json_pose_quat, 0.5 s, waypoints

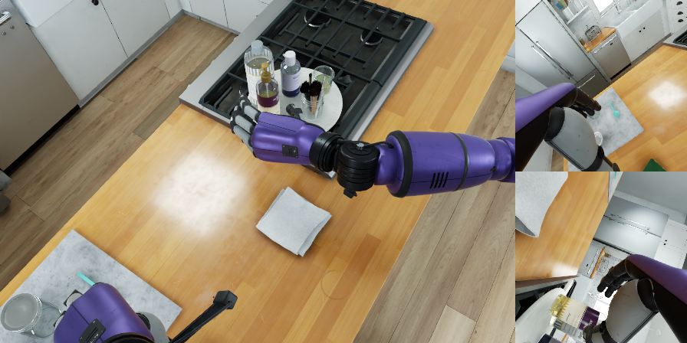R 1053 -471 186, 65 -69 -31, 73 69 0, 92, tips 26 23 218, 37 141 220, 7 141 219, -22 142 212, -48 145 191. L 906 142 312, 0 0 -100, -100 0 0, 168, tips 26 18 216, 37 -182 218, 7 -183 219, -22 -184 213, -49 -181 180. Camera 615 90 1060, 35 -38 -85, -82 -57 -9
{"right": {"position": [1.053, -0.471, 0.186], "rotation": [0.538, 0.320, 0.744, -0.233], "gripper": 0.092, "thumb": [0.026, 0.023, 0.218], "index": [0.037, 0.141, 0.220], "middle": [0.007, 0.141, 0.219], "ring": [-0.022, 0.142, 0.212], "little": [-0.048, 0.145, 0.191]}, "left": {"position": [0.906, 0.142, 0.312], "rotation": [0.000, -0.707, 0.707, 0.000], "gripper": 0.168, "thumb": [0.026, 0.018, 0.216], "index": [0.037, -0.182, 0.218], "middle": [0.007, -0.183, 0.219], "ring": [-0.022, -0.184, 0.213], "little": [-0.049, -0.181, 0.180]}}

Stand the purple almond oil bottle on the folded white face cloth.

{"right": {"position": [1.099, -0.529, 0.141], "rotation": [0.540, 0.318, 0.745, -0.229], "gripper": 0.093, "little": [-0.048, 0.146, 0.191]}, "left": {"position": [0.907, 0.142, 0.312]}}
